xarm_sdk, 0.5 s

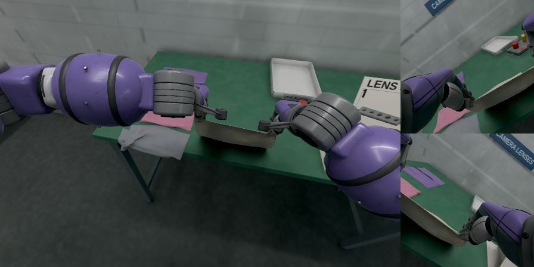R 504 -116 159, 16 0 -99, 99 0 16, 0, tips 17 42 124, 25 48 125, 6 46 125, -11 43 56. L 500 93 176, 16 0 -99, -99 0 -16, 0, tips 16 -41 125, 24 -47 125, 6 -48 126, -10 -43 56. Base. Head 12 50. Camera 139 16 541, 63 13 -77, 21 -98 0
right.set_servo_cartesian([504.0, -116.2, 159.0, 171.0, 0.0, 89.9])
right.set_gripper_position(0)
right.move_thumb(16.8, 41.9, 124.2)
right.move_index(24.8, 48.5, 125.1)
right.move_middle(5.9, 45.7, 125.3)
right.move_ring(-10.7, 42.7, 55.6)
left.set_servo_cartesian([500.4, 92.5, 176.1, -170.9, -0.2, -90.3])
left.set_gripper_position(0)
left.move_thumb(15.7, -40.8, 124.6)
left.move_index(24.1, -47.3, 124.8)
left.move_middle(6.2, -47.6, 125.8)
left.move_ring(-9.9, -42.9, 55.5)
base.move(0.0, 0.0, 0.0)
head.move(12.0, 50.1)

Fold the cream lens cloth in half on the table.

right.set_servo_cartesian([481.8, -117.4, 135.7, 171.0, 0.1, 90.0])
right.set_gripper_position(5)
right.move_thumb(22.0, 84.1, 96.5)
right.move_index(15.0, 25.8, 112.9)
right.move_middle(2.6, 24.8, 110.1)
right.move_ring(-10.8, 42.8, 55.5)
left.set_servo_cartesian([474.8, 92.3, 147.9, -170.9, -0.2, -90.3])
left.set_gripper_position(2)
left.move_thumb(21.4, -84.9, 96.3)
left.move_index(15.9, -26.7, 112.9)
left.move_middle(3.2, -25.6, 109.7)
base.move(0.2, 0.0, 0.0)
